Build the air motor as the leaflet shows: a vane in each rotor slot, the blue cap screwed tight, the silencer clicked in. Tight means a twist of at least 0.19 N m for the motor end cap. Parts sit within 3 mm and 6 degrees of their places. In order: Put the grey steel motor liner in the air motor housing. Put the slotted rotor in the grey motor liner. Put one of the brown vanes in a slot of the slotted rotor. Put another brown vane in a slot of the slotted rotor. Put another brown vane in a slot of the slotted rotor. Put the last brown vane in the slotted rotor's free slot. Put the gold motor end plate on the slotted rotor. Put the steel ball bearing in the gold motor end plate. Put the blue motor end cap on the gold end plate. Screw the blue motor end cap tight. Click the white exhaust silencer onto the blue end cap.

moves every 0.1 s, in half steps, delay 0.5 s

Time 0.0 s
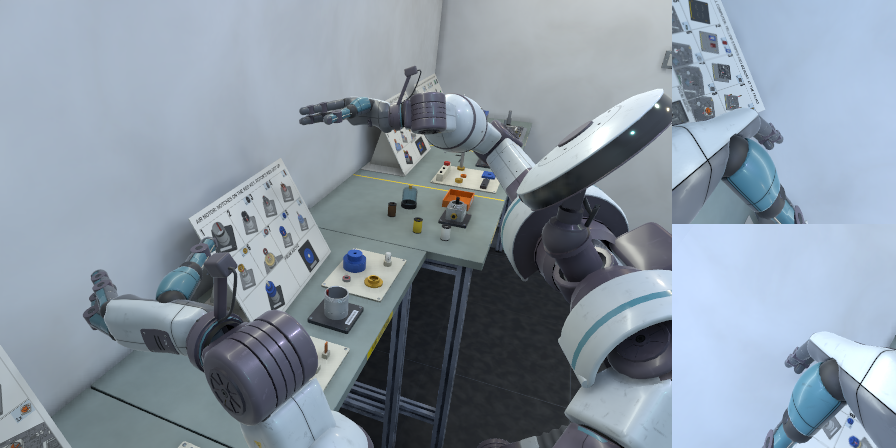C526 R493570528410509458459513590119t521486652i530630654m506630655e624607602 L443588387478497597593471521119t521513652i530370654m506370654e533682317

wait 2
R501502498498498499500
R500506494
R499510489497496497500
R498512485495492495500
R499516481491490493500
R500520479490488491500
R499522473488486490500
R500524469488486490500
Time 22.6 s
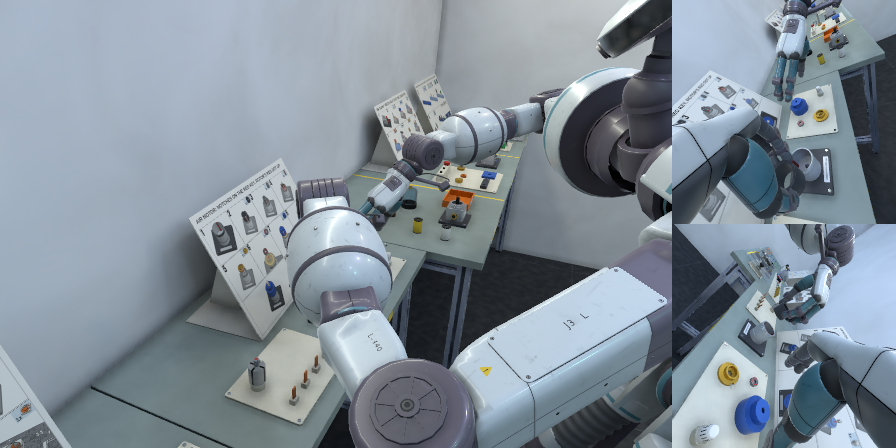C526 R524644531457590510445482419119t521486652i530630654m506630654e659580598 L500642469500600499506499400039t521477654i534419654m509416655e522602333

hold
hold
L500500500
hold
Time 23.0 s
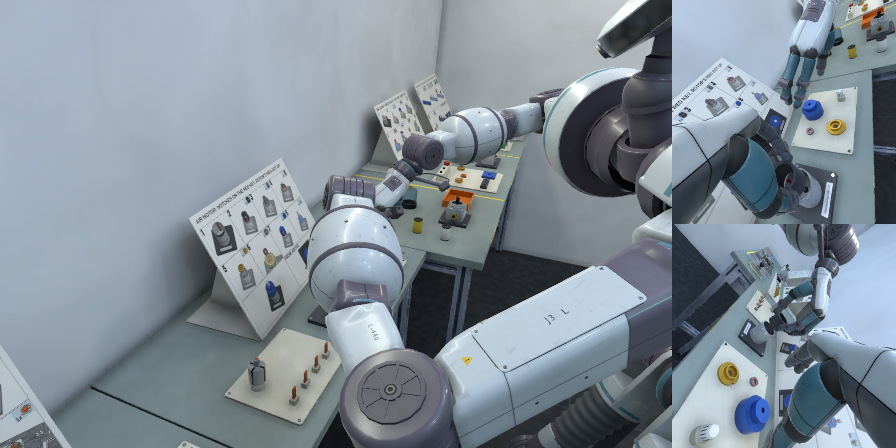C526 R524644531457590509445482419119t521486652i530630654m506630654e659580598 L505646481500600499531499405039t521477654i534418654m509416655e520606343

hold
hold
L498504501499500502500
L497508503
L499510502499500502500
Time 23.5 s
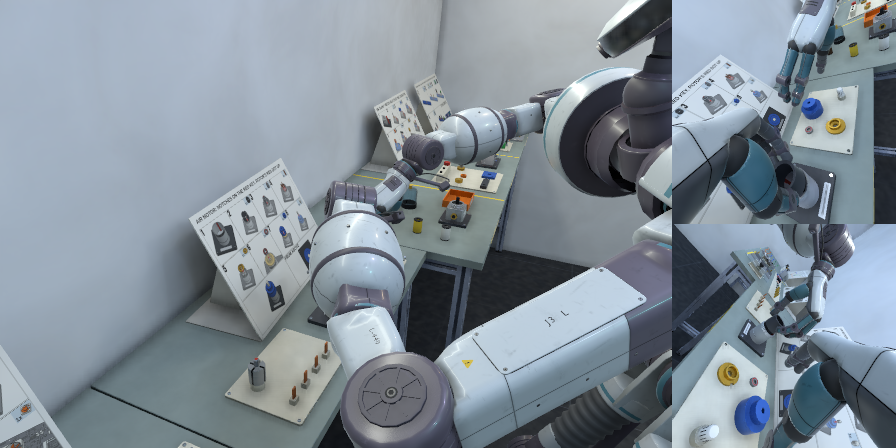C526 R524644531457590509445482419119t521486652i530630654m506630654e659580598 L505648481500600500532500405039t521477654i534418654m509416655e520607343

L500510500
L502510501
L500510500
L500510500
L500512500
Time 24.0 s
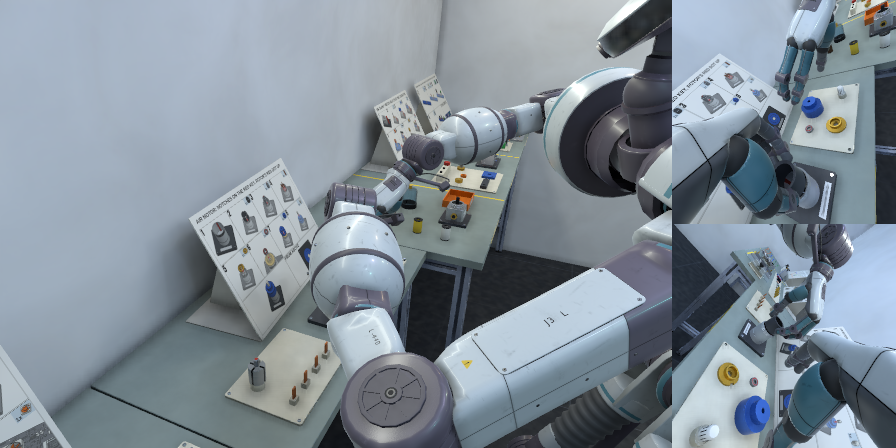C526 R524644531457590509445482419119t521486652i530630654m506630654e659580598 L505649481499600500532500405039t521477653i534418654m509416655e521608343

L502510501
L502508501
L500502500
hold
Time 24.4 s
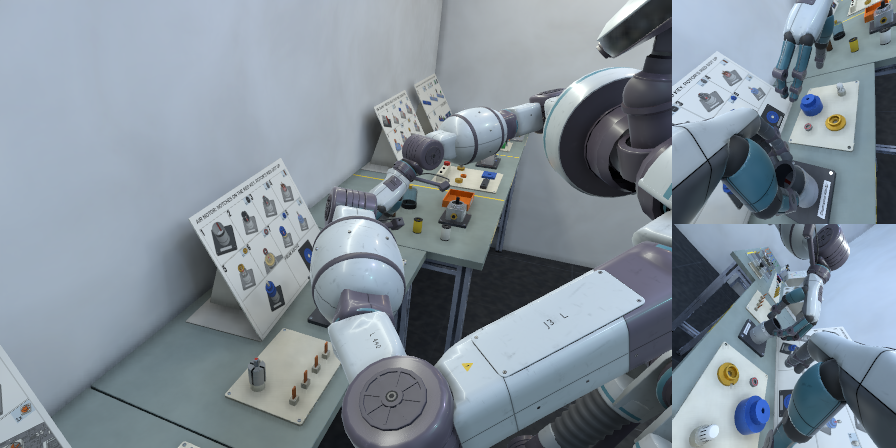C526 R524644531457590509445482419119t521486652i530630654m506630654e659580598 L505652481499600500532500405039t521477654i534419654m509417655e521609343

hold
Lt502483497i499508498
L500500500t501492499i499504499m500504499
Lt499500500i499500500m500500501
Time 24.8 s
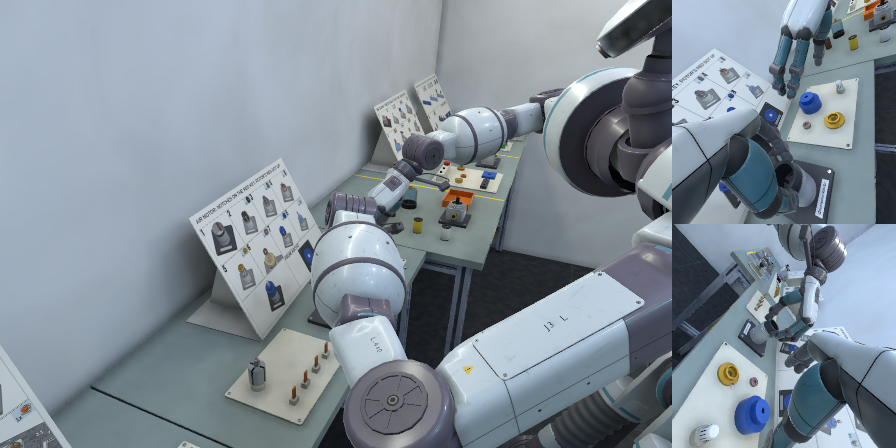C526 R524644531457590509445482419119t521486652i530630654m506630654e659580598 L505654481499600500532500405039t521477654i534419654m509417654e522611343

Lt500501500i500499500m500499500
hold
Lt500500499i500499500m500499500
Lt500501500i500495500m500495500
Lt500504500i500490500m500491500
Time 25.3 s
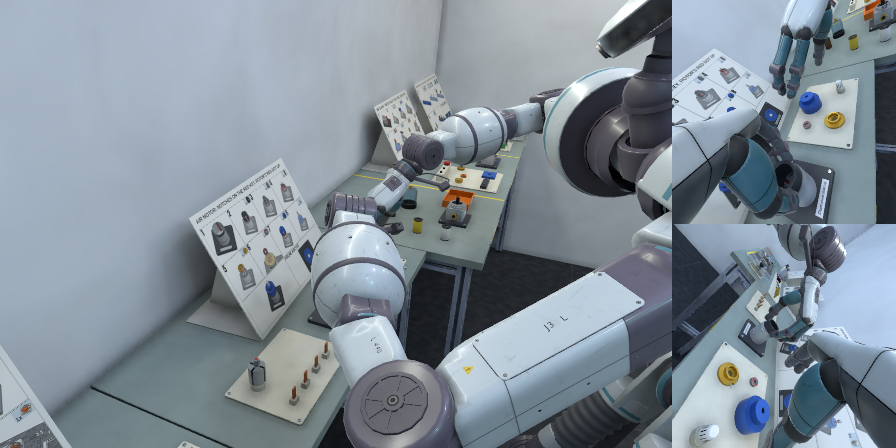C526 R524644531457590509445482419119t521486652i530630654m506630654e659580598 L505654481499600500532500405040t521478654i534418654m509417655e522611343

Li500489500m500491500
Lt501501500
Lt501499500
Lt500498500
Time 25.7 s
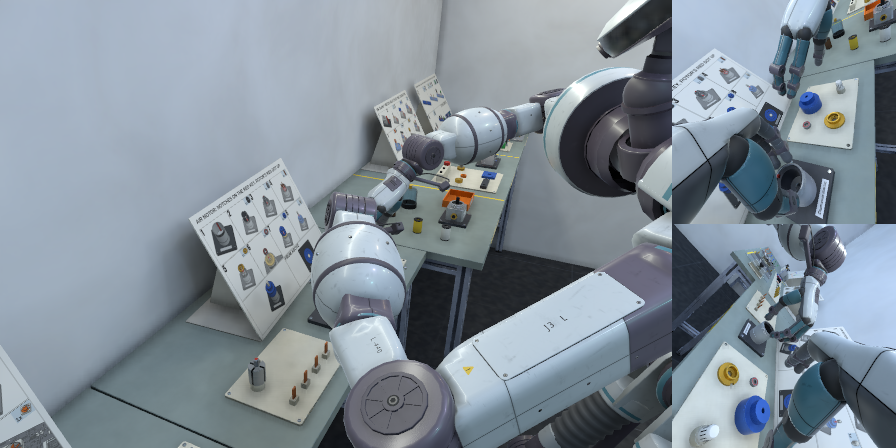C526 R524644531457590509445482419119t521486652i530630654m506630654e659580598 L505654481499600500532500405042t521479653i534417654m509416655e522611343

Lt500498500
L500492500
L500478500
L500470500
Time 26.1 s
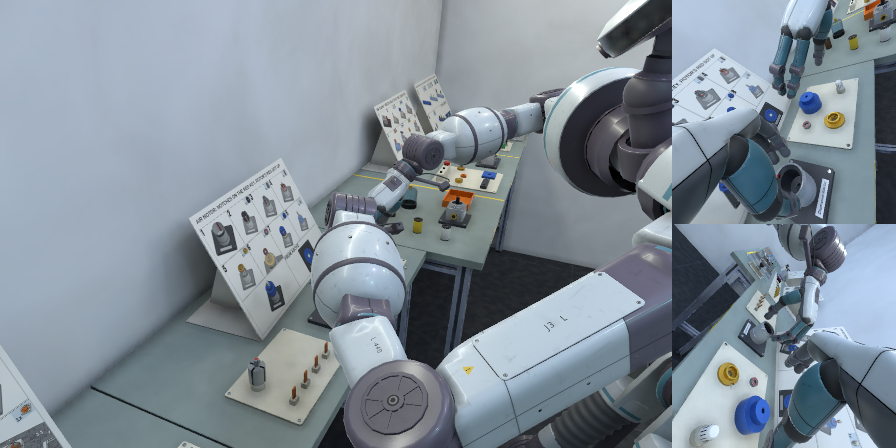C526 R524644531457590509445482419119t521486652i530630654m506630654e659580598 L505654481499600500532500405056t521482653i534406655m509406655e522611343

L500472500
L500480500
L500490500
hold
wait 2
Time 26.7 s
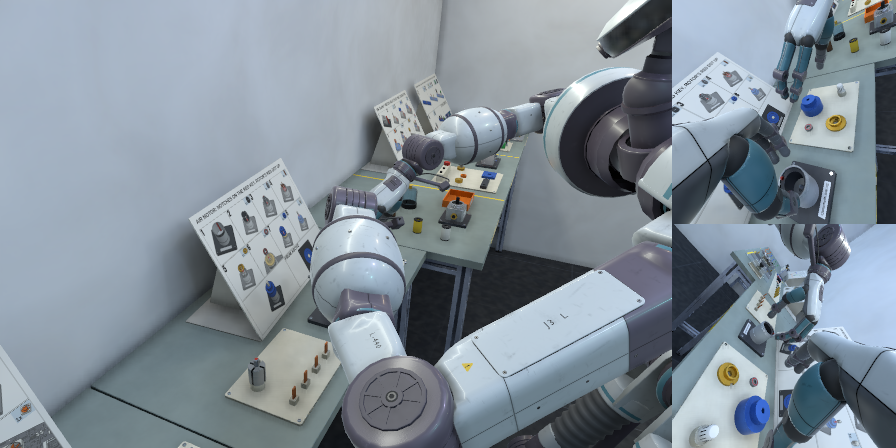C526 R524644531457590509445482419119t521486652i530630654m506630654e659580598 L505650481499600500532500405054t521480653i534405655m509405655e521609343

Lt500504501i499494502m500506497
Lt500515502i495482502m498526482
Lt500525500i494473500m499534463
Lt500527498i492478498m500530447
Lt500520497i492484496m502513464
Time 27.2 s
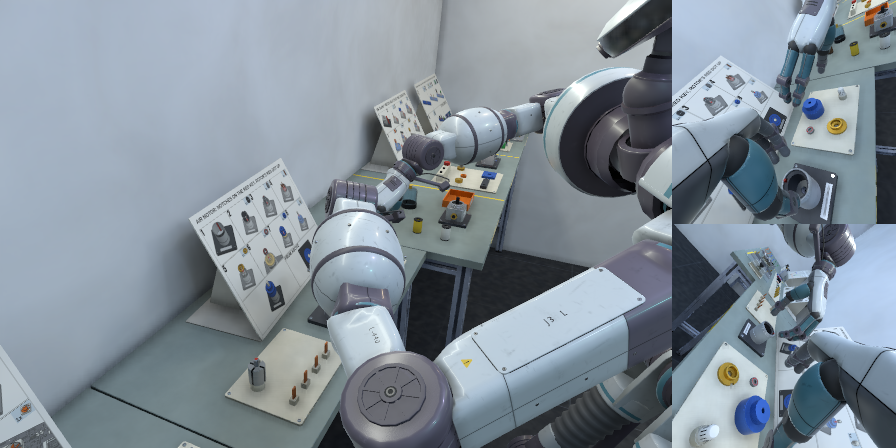C526 R524644531457590509445482419119t521486652i530630654m506630654e659580598 L505648481499600500532500405054t521480653i534405655m509405655e520608343

Lm501505483
Lm500501493
Lm500500494
L499498498t500498501i500502501m500500496
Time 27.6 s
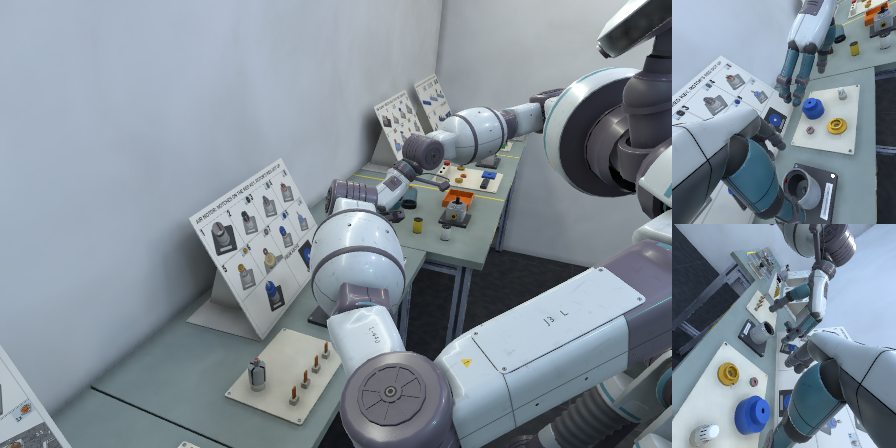C526 R524644531457590509445482419119t521486652i530630654m506630654e659580598 L505648481499600500532500405070t521499655i528381656m507437625e520608343

L491486487501504502500t500495501i500506501
L483476470502508507500t500491501i500509501
L470474446505514512500t500489501i499510501e513474437
L459480424508520515500t500488501i499510500e524474415
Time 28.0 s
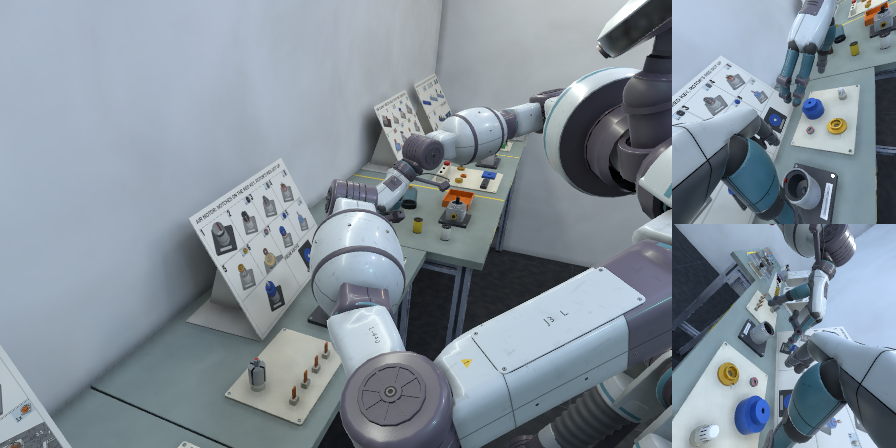C526 R524644531457590509445482419119t521486652i530630654m506630654e659580598 L505648481499600500532500405085t521514652i522372653m508446596e520608343

L449486409510526517500i500510500
L444494403509528519500i500510500
L442494403509526521500t500499498i500510500
L442500403507526521500t500496499i500511500
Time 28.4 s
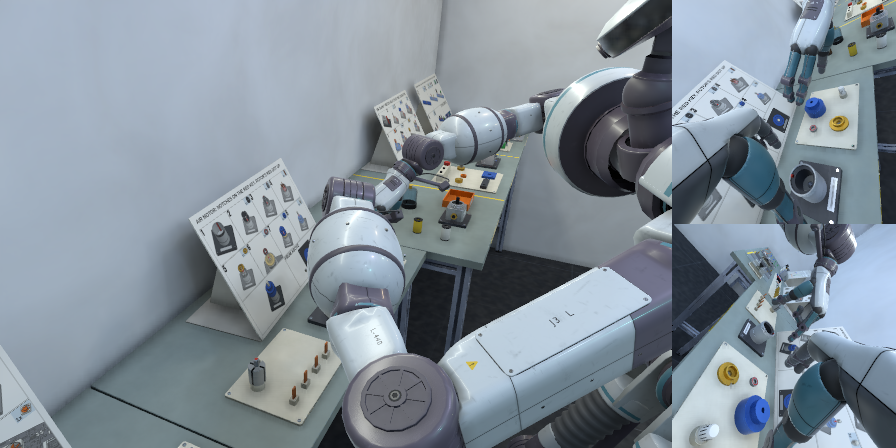C526 R524644531457590509445482419119t521486652i530630654m506630654e659580598 L503645478496600500529501404077t521510653i522378654m508446593e521606340

L444506403504526522500t500492500i500511500
L442508403504526522500t500490500i501510500e546486434
L443512405502526521500t500489500i501510500e543490442
L446518410502524521500t500490500i501511500e541498451
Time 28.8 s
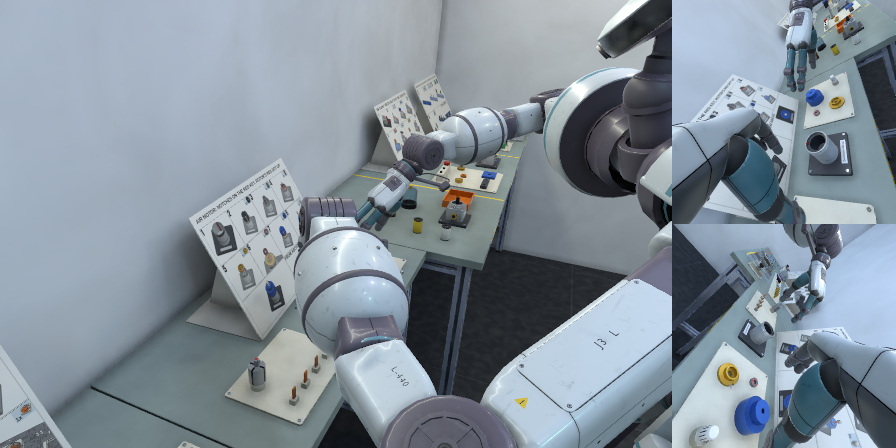C526 R524644531457590509445482419119t521486652i530630654m506630654e659580598 L491641458482598510508511401057t521497654i521393655m508446593e527601321

L455526423501520519500t500490500i501511500e535506464
L463526440500514516500t500490500
L479530465499510510500t500489500i500505500
L490532483t500489500i500504500
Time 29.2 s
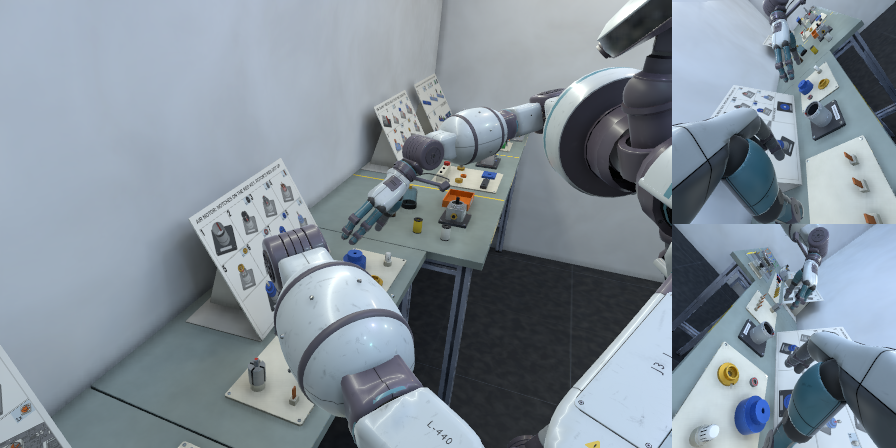C526 R524644531457590509445482419119t521486652i530630654m506630654e659580598 L478642438469594518487514402042t521488653i522406655m508446593e538599305

L495518495499500502500t500489500
Lt500498499i500504499m500500499
Lt500494498i501508498m500500497
Lt500498500i500499500m500499500
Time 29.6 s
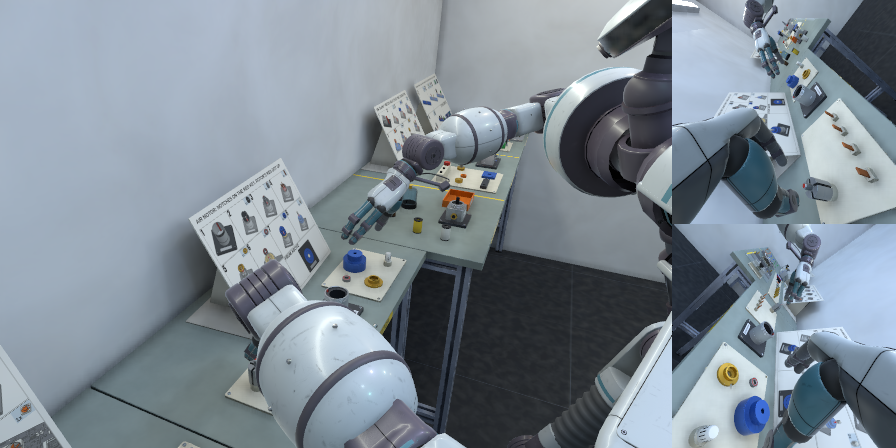C526 R524644531457590509445482419119t521486652i530630654m506630654e659580598 L469647424460589524472513405023t521476653i523418655m508446593e545599296

Lt500499500i500499500m500500501
Lt501494499i501505499m500500499
L500504500t500500501i500498501m500500501
L500514500t500498500i500499500m500500501
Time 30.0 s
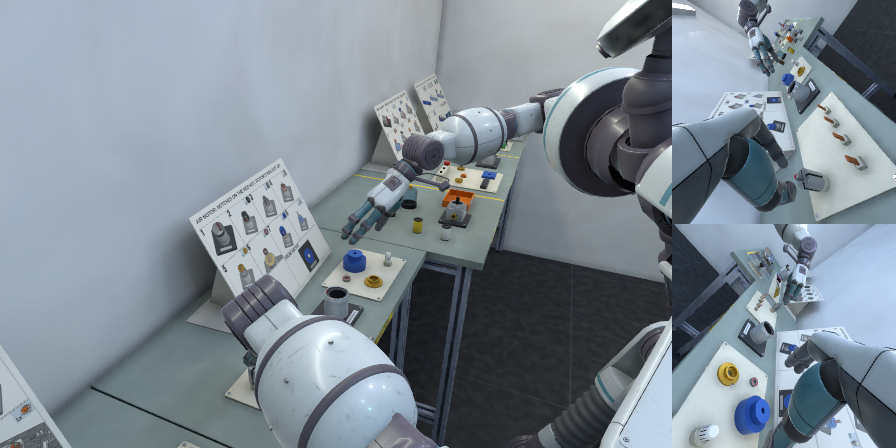C526 R524644531457590509445482419119t521486652i530630654m506630654e659580598 L469650422460588524471513405011t521466653i523422655m508446593e547601296

L500526500t500501501i499495501
L500530500
L501528498
L501516498
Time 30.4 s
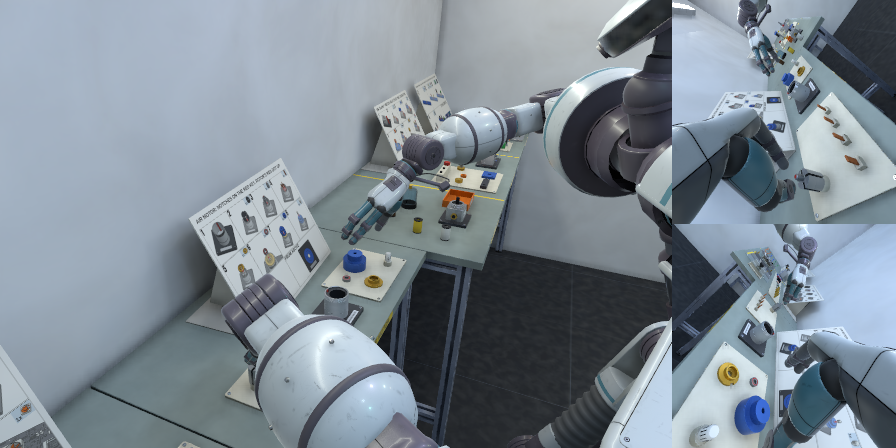C526 R524644531457590509445482419119t521486652i530630654m506630654e659580598 L469650422460588524471512405007t521463652i524425654m509446592e547601296

hold
hold
Lt500499500
Lt500496500i500503500
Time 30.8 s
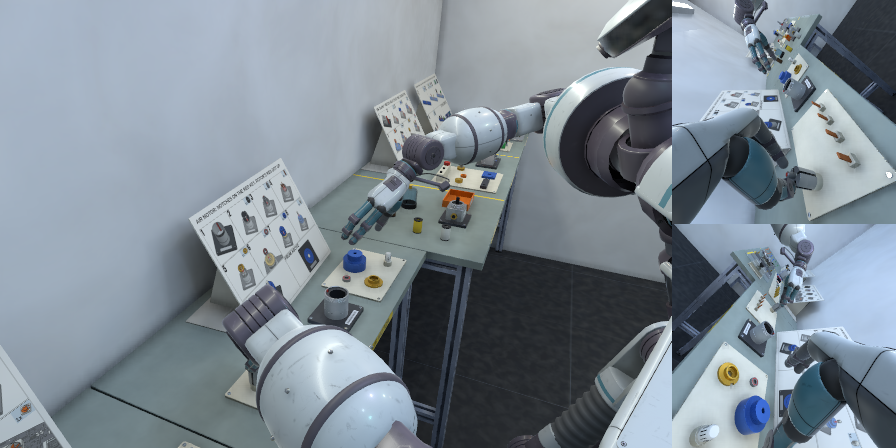C526 R524644531457590509445482419119t521486652i530630654m506630654e659580598 L469655422460588524471512405008t522462653i524422655m509446593e547603296

Lt500494500i500504500
Li500505500
Lt501494500i501505500
Lt501495500i501505500
Lt501495500i500500499
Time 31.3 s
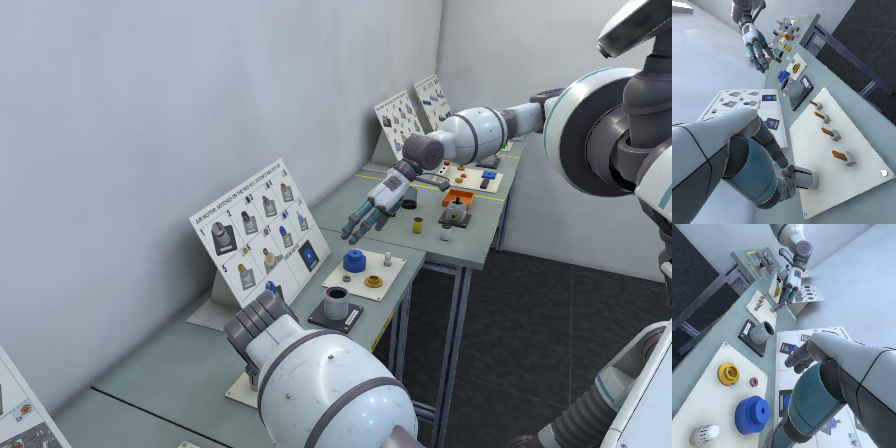C526 R524644531457590509445482419119t521486652i530630654m506630654e659580598 L469657422460588524471512405007t521462653i523422655m509446593e548604296

Lt501498499i500502499
Lt501495498i500505498m500500498
Lt501492497i501509498m500501496
Lt502491497i502510497
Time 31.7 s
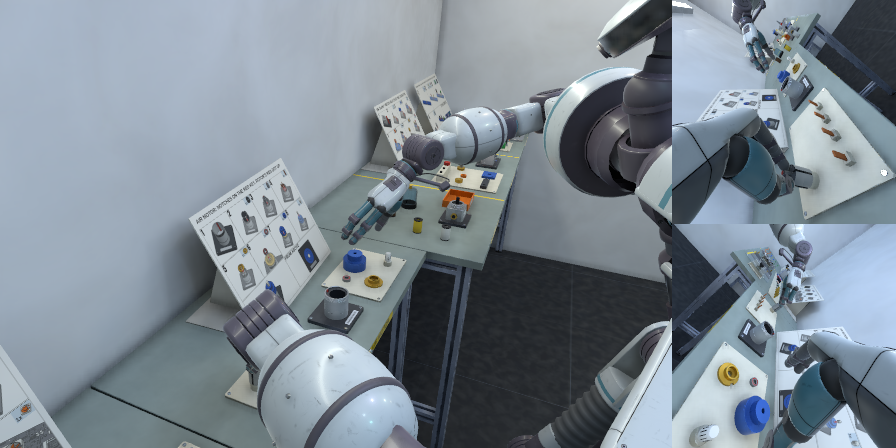C526 R524644531457590509445482419119t521486652i530630654m506630654e659580598 L469656422459588524471512405000t521456654i524427655m509446593e548604296

Lm500500496
L500502500m500500496
Lt502492498i501507498m500500496
Lt501493498i500506498m500500496
Lt502492498i501507498m500500496
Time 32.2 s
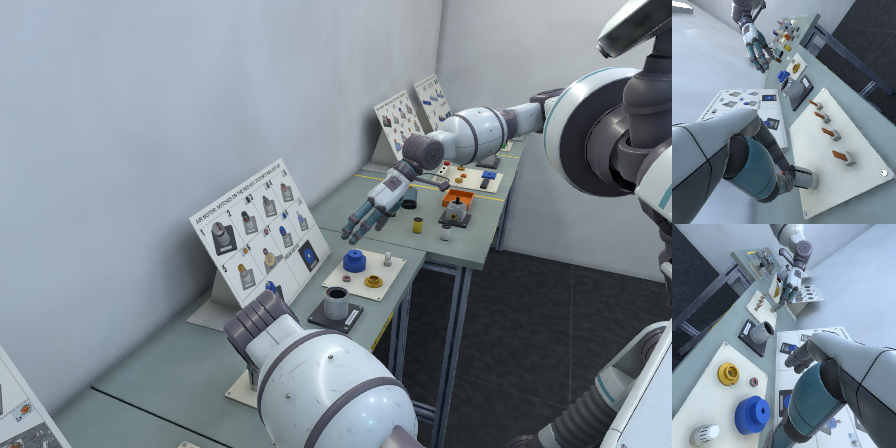C526 R524644531457590509445482419119t521486652i530630654m506630654e659580598 L469656422460588524471512405000t521454653i524428655m509446591e547604296

L500488500t502491498i501509498m500500496
L499470502m500500496e495480496
L506446510500494500500t502492498i501507498m500499497
L514432523499488498500t501491497i501508497
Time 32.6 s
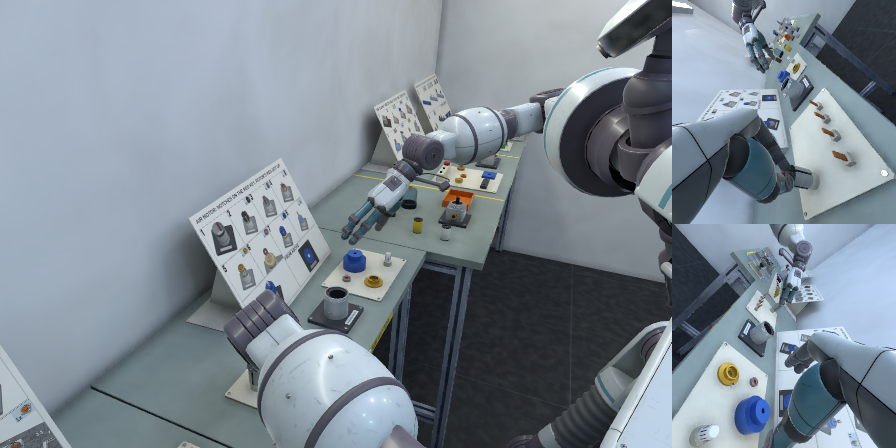C526 R524644531457590509445482419119t521486652i530630654m506630654e659580598 L469657422460588524471512405000t521454653i525429654m509446586e548604296

L529432544499478496500t501490497m500498499
L540438565498468493500m500499499e476492520
L549452578498460493500
L552466583498456493500
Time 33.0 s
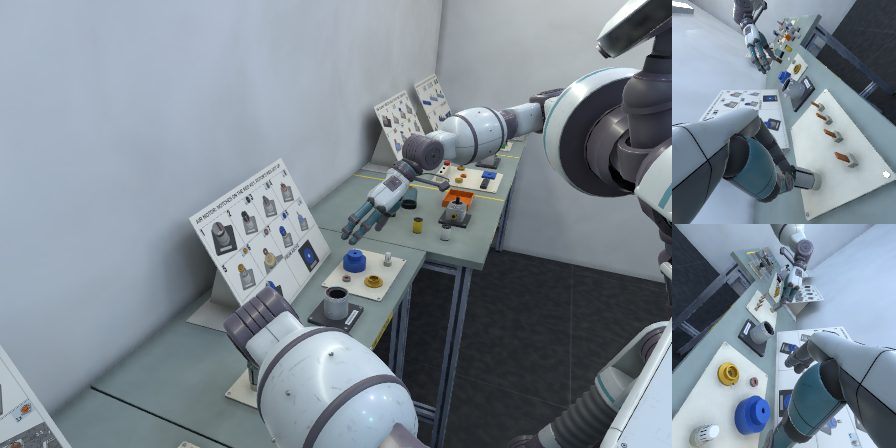C526 R524644531457590509445482419119t521486652i530630654m506630654e659580598 L469654422460588524471512405000t521454653i524429655m509446581e547603296

L553472585499454496500
L556480590499452498500
L559486593498450499500
L560492596497448503500
